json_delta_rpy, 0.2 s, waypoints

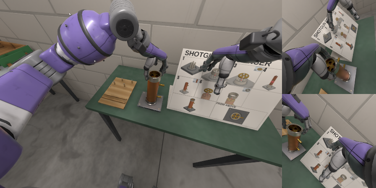R 487 -131 232, 0 0 -100, 97 26 0, 96, tips 15 -12 123, 21 106 124, 4 106 125, -13 107 122. L 498 62 196, 0 -1 -100, -71 70 -1, 54, tips 15 -10 124, 24 -79 125, 6 -79 125, -10 -43 56. Head 17 50. Camera 172 23 449, 62 19 -76, 29 -96 0

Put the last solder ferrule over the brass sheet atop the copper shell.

{"right": {"thumb": {"thumb_x": 0.0, "thumb_y": 0.1, "thumb_z": 0.0}}, "left": {"position": {"x": -1.1, "y": -0.3, "z": -5.4}, "grip": 0.41, "thumb": {"thumb_x": 0.3, "thumb_y": -11.0, "thumb_z": -0.9}, "index": {"index_x": -0.7, "index_y": 5.8, "index_z": -0.7}, "middle": {"middle_x": 0.1, "middle_y": 5.8, "middle_z": -1.4}, "ring": {"ring_x": 0.0, "ring_y": -0.1, "ring_z": 0.0}}}
